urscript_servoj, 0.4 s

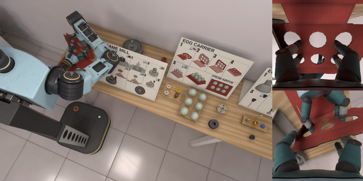R joints 51 16 -65 89 52 -100 2, 454 -35 149, -1 -1 -100, 52 86 -1, 102, tips 19 -60 131, 19 58 131, -19 58 131, -19 -58 131. L joints 13 20 -78 87 -77 -61 20, 443 3 92, 98 -19 -9, 19 98 0, 73, tips 19 44 131, 19 -45 132, -19 -46 131, -19 46 132. Torso joints 861. Base. Camera -103 -567 1235, 31 10 -95, 32 -95 0
servoj([0.8914, 0.2822, -1.1340, 1.5519, 0.9087, -1.7408, 0.0397]) # right
rq_move(22) # right
set_thumb([0.019, -0.060, 0.131]) # right
set_index([0.019, 0.058, 0.131]) # right
set_middle([-0.019, 0.058, 0.131]) # right
set_ring([-0.019, -0.058, 0.131]) # right
servoj([0.2230, 0.3575, -1.3671, 1.5149, -1.3499, -1.0696, 0.3448]) # left
rq_move(89) # left
set_thumb([0.019, 0.044, 0.131]) # left
set_index([0.019, -0.045, 0.132]) # left
set_middle([-0.019, -0.046, 0.131]) # left
set_ring([-0.019, 0.046, 0.132]) # left
set_torso([0.861])
set_base([0.000, 0.000, 0.0000])

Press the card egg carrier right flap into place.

servoj([0.9186, 0.2451, -1.1587, 1.5089, 0.8959, -1.7157, -0.0364]) # right
rq_move(56) # right
set_thumb([0.018, -0.055, 0.132]) # right
servoj([0.2232, 0.3559, -1.3691, 1.5106, -1.3540, -1.0709, 0.3456]) # left
rq_move(124) # left
set_thumb([0.017, 0.020, 0.129]) # left
set_index([0.028, -0.007, 0.125]) # left
set_middle([-0.010, -0.005, 0.124]) # left
set_ring([-0.010, 0.006, 0.125]) # left
set_base([0.000, 0.000, 0.0007])
